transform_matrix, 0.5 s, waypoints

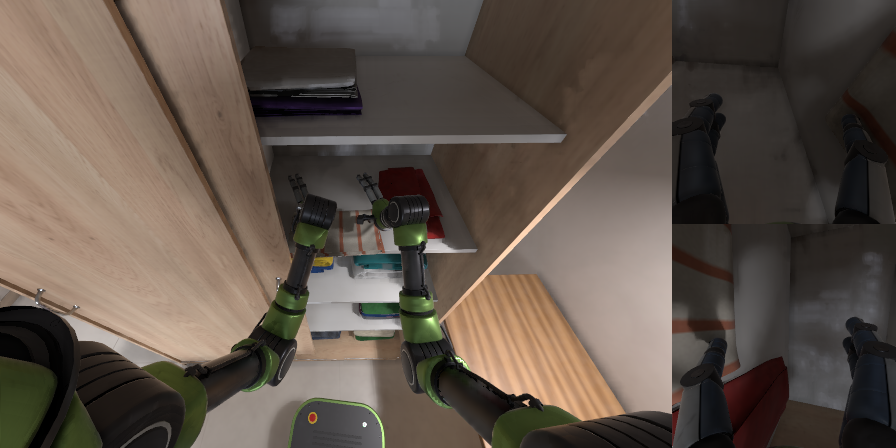R 691 -27 1317, 84 47 -26, 23 13 97, 126, tips 0 -75 146, 12 74 147, -12 74 146. L 665 184 1318, 84 47 -27, -23 -13 -96, 126, tips 0 75 146, 12 -74 146, -12 -74 146. Base. Head 6 49. Camera 111 7 1847, 65 7 -75, 10 -99 0
right matrix: -0.486 0.228 0.844 0.691 0.874 0.130 0.469 -0.027 -0.003 0.965 -0.262 1.317; gripper: 0.126; thumb: 0.000 -0.075 0.146; index: 0.012 0.074 0.147; middle: -0.012 0.074 0.146
left matrix: 0.484 -0.231 0.844 0.665 -0.875 -0.130 0.466 0.184 0.002 -0.964 -0.265 1.318; gripper: 0.126; thumb: 0.000 0.075 0.146; index: 0.012 -0.074 0.146; middle: -0.012 -0.074 0.146
base: 0.000 0.000 0.000
head: 0.101 0.851

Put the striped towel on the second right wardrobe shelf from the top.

right matrix: -0.486 0.225 0.844 0.705 0.874 0.128 0.469 -0.022 -0.002 0.966 -0.259 1.316; thumb: 0.000 -0.078 0.144
left matrix: 0.484 -0.228 0.845 0.680 -0.875 -0.129 0.467 0.188 0.002 -0.965 -0.261 1.317; thumb: 0.000 0.078 0.145
